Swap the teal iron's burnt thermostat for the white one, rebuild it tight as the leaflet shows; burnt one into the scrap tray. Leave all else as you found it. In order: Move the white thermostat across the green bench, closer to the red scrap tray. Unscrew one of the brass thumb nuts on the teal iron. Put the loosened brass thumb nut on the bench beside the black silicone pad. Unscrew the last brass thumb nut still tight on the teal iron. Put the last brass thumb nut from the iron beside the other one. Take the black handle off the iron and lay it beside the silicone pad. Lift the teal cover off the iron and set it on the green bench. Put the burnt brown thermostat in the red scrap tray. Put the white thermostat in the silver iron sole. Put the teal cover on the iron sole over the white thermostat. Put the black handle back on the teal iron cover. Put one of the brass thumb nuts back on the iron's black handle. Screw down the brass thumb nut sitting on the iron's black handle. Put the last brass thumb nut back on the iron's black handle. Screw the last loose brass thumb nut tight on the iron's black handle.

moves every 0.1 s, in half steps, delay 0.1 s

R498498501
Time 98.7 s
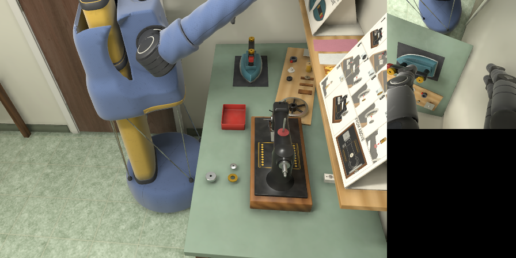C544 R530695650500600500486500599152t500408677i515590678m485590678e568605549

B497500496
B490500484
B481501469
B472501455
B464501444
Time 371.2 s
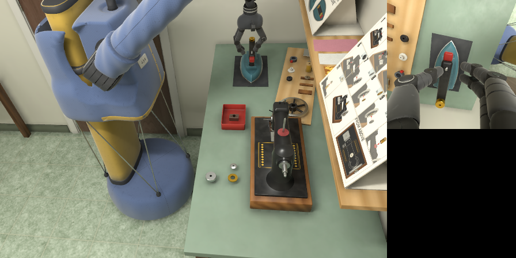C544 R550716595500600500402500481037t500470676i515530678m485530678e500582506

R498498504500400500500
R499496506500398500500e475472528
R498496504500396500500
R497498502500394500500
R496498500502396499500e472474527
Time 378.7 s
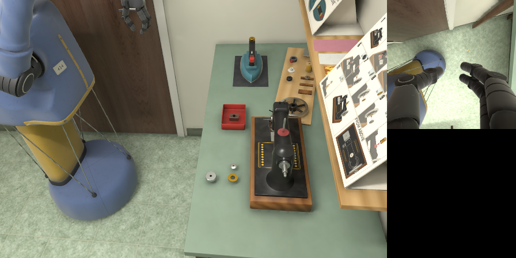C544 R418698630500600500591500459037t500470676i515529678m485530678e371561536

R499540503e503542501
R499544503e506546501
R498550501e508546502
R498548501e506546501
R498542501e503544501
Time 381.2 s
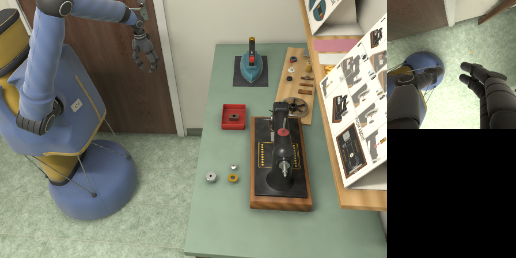C544 R418756630500600500591500459037t500470676i515529678m485530678e372618536

R498538501e502542499
R498538501e502542499
R499540503e503542501
R499538503e500542500
R498542501e502544499
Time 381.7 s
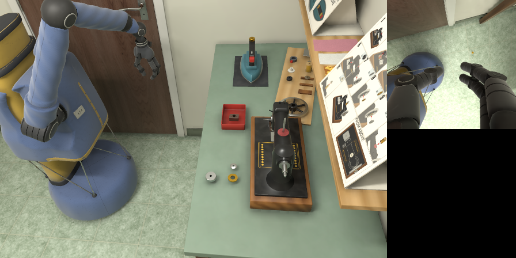C544 R418767630500600500591500459037t500470676i515529678m485530678e371629536

R498540501e502544499
R498540501e503544501
R498540501e502544499
R498542501e503544501
R498540501e502542499
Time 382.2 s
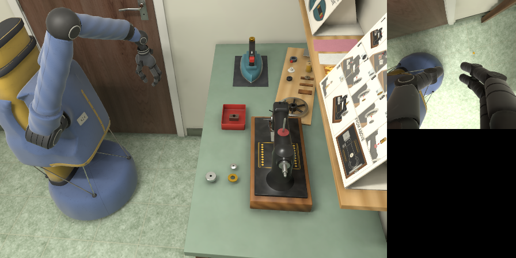C544 R418778630500600500591500459037t500470676i515529678m485530678e371640536

R498540501e503542501
R500540500e502542499
R500538500e502542499
R498534501e499540498
R498528501e496538498
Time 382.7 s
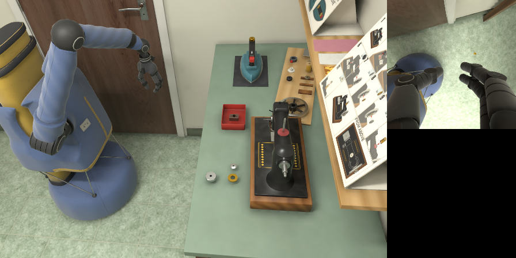C544 R418789630500600500591500459037t500470676i515529678m485530678e371651536

R498522501e496532498
R498514501e500520500
R498508501e503510501
hold
hold
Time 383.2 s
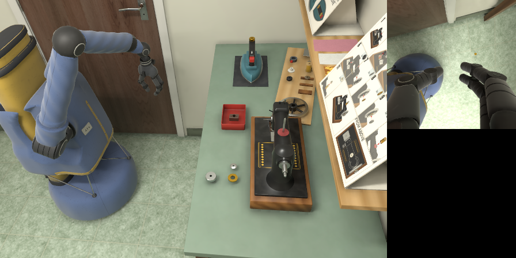C544 R418793630500600500591500459037t500470676i515529678m485530678e370656536

hold
R507516496
R515534490500502500500
R523552483
R528562477499504498500
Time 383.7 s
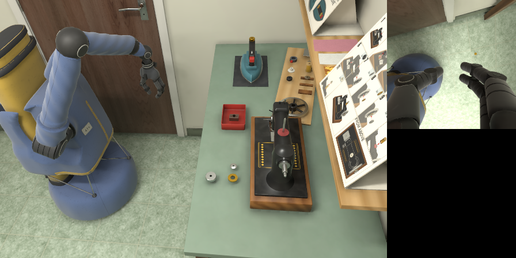C544 R421799628500600500591500458037t500470676i515529678m485530678e375658536

R536578470499504498500
R541588467500504500500
R545592467500504500500e560540509
R547592466499504498500e555542512
R546592468501506497500e559548510
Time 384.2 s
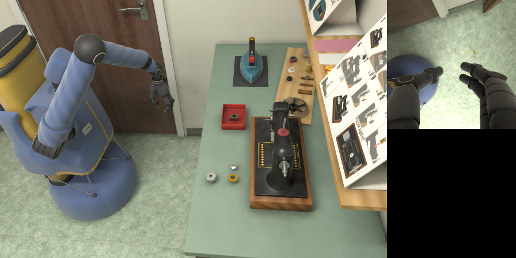C544 R433823619499600500589500455037t500470676i515529678m485530678e390669538

R546594468501506497500
R548592467499504498500
R547590466499504498500
R549590464501504497500
R547592463501504497500e558560501
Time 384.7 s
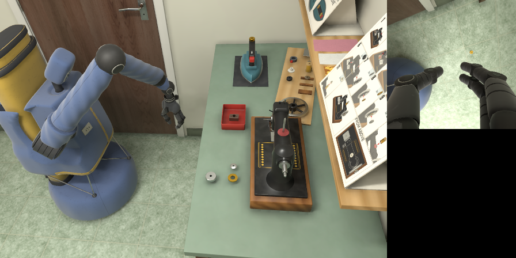C544 R446848610499600500587500451037t500470676i515529678m485530678e407684539

R546592464501504497500e555562505
R544590465499506498500e553566502
R543590463e553570497
R544592465501504497500e553572497
R543594468501504497500e551576498
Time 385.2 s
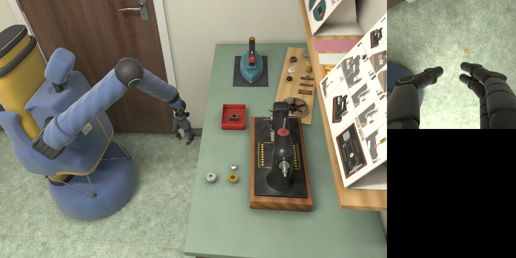C544 R458874600499600500585501447037t500470676i515529678m485530678e421702539

R544596472501504497500e552584493
R543596475501504497500e560604464
R541592474e564620440
R537598476499502498500e555618456
R535602480499504498500e541608483
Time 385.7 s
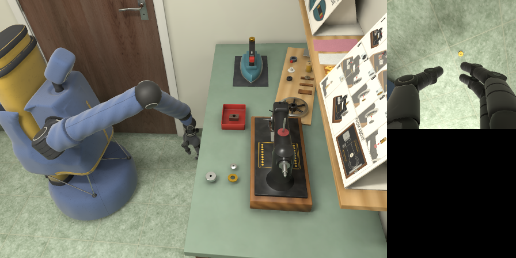C544 R469900593499600500583501445037t500470676i515529678m485530678e436729531

R530598488e537614476
R523588492e535626451
R516574492e529624441
R514560491e519600462
R511544495e509560485
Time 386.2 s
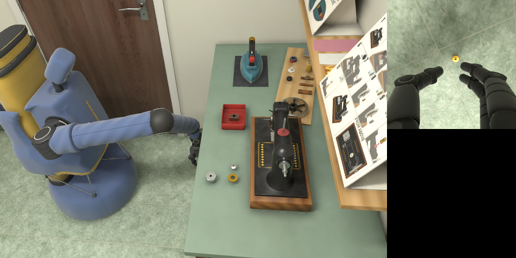C544 R475923590499600500583501444037t500470676i515529678m485530678e444758521

R506530498e504534500
R504516500e503528498
R503510501e502526489
R503504501e502526485
R500502500e502528485
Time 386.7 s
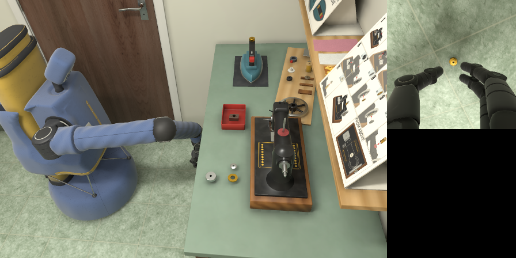C544 R477929590500600500583500444037t500470676i515529678m485530678e445765519

R500500500
hold
hold
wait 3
R501498497
hold
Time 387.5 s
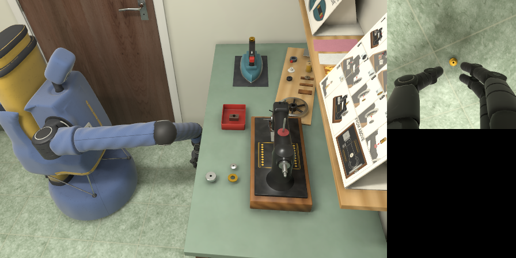C544 R477929590500600500583500444037t500470676i515529678m485530678e445767518

hold
hold
Rt500498501i500523500m500501500
Ri500530502
Ri500530501
Ri500531497
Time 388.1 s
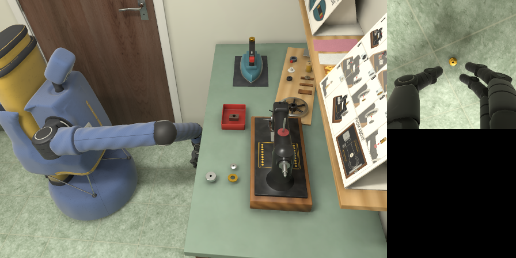C544 R477929590500600500583500444051t500468677i515552680m485530678e445767517

Ri500531495
Ri500530492
Ri500526492
Ri500520493
Ri500515495
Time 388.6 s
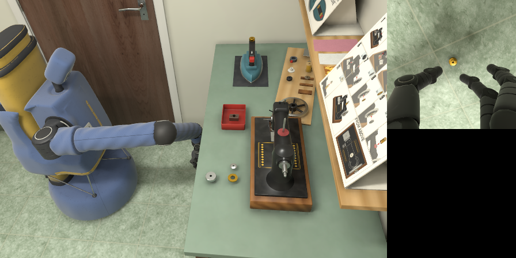C544 R477929590500600500583500444073t500468677i515596671m485531678e445767517

Ri500512495
Ri500512494
Ri500511494
Ri500505497
R500498500502504492500i500505497
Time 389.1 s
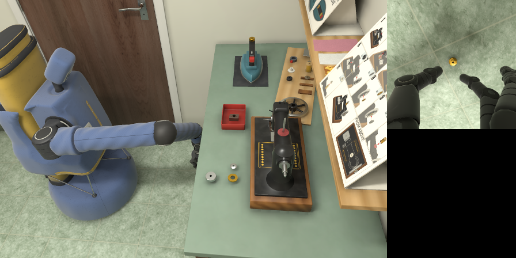C544 R477929590500600500583500444083t500468677i515617663m485531678e445767517

R499502498504510483500i500504497
R497506499507516474500i500504497e497520454
R496508500512520466500i500504497e496546434
R494508499511524462500e494554435
R496508498510524460500i500503498e495566444
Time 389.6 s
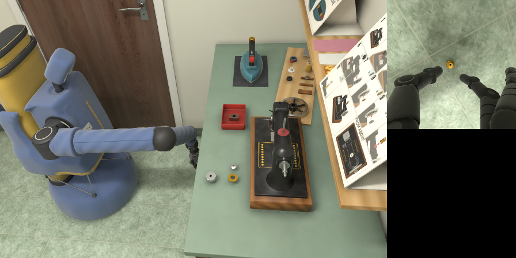C544 R477931590521598505573487433086t500468677i515623658m485531678e444774505

R497510502513524461500i500503498e492574450
R496514500513524461500e492576465
R496512500510524460500i500502498e491590470
R497510502510524460500i500503497e487598480
R494516502512524459500e489592498
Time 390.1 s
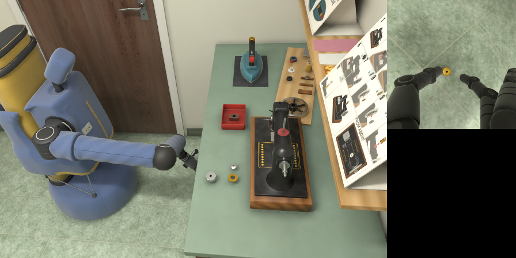C544 R477933590554584506549474417088t500468677i515625656m485531678e442794496

R496514505511524458500i500503497e492586517
R496514505511524458500t500500499e487594525
R495514503512524459500
R495512503510522463500
R498510504507518470500t500501500
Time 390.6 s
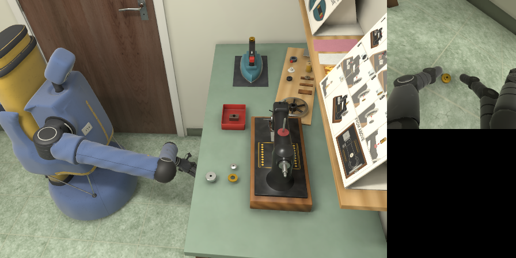C544 R477936590580560499520471406088t500468676i515627655m485531678e438818499

R497510502505514478500
R497506499504510483500
hold
R498500501500500496500
hold
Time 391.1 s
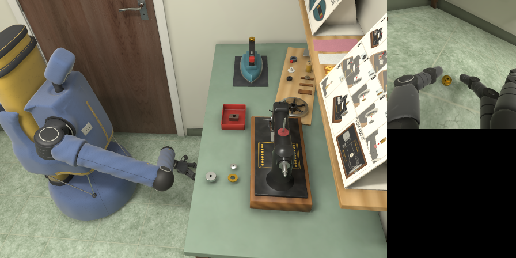C544 R476938590588548493507473404088t500469676i515627655m485531678e435828501

hold
R500498500t500504500m500496500
hold
hold
hold
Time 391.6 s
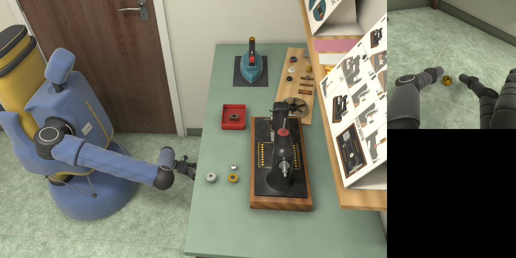C544 R476938590588547493507473404082t500473676i515627655m485527678e435828501

hold
hold
Rt500499501
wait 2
R501504502499504498500
R501512502499508498500
R498518501497506499500
R500518500
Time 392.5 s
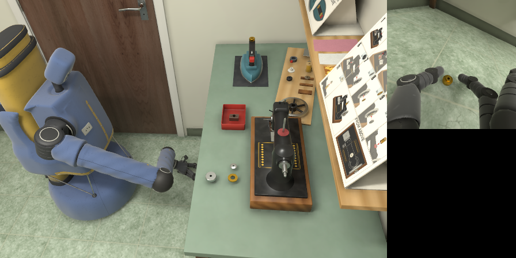C544 R477940590588547490504472404083t500471677i515627655m485527678e432835500

R501516502
R498516501
R498512501
R500508500
R500504500
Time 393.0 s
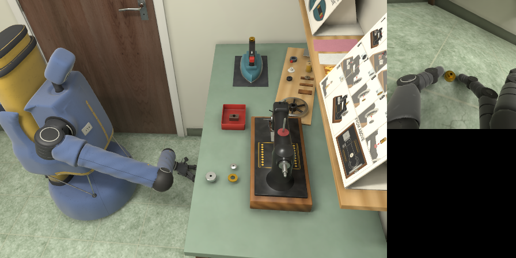C544 R477945591588546490504471404083t500471677i515627655m485527678e433835504

R500504500t500501499
Rt500501498
hold
Rt500501498
Rt500502499
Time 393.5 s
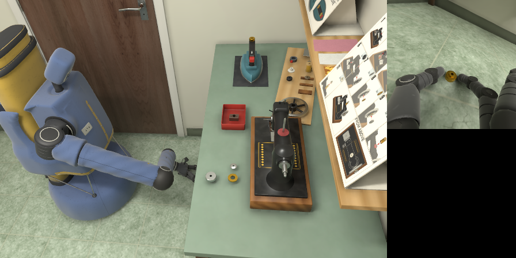C544 R477945591588546490504472404080t500474675i515627655m485527678e433834505

Rt500503500
hold
Rt500503501
R499502498t500502502
Rt500500502
R501504497t500497502
Rt500494501
Rt500492500
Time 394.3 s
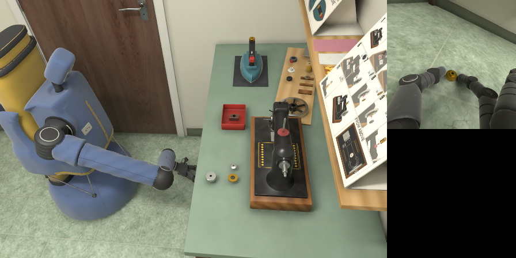C544 R476945591588546490504472404079t500476677i515627655m485527678e433834505

Rt500493499
Rt500493499
Rt500493500
Rt500495501m500494500
Rt500503503
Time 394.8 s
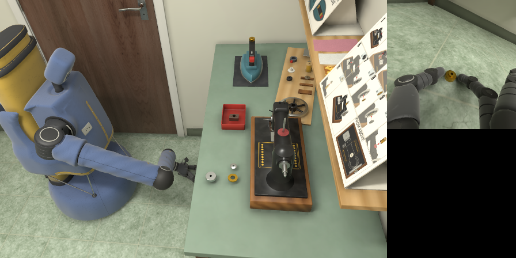C544 R477945591588546490503472404081t500473674i515627655m485526678e433834505

Rm500494500
Rm500495500
Rm500493499
Rm500493499
Rm500491498
Rm500491497
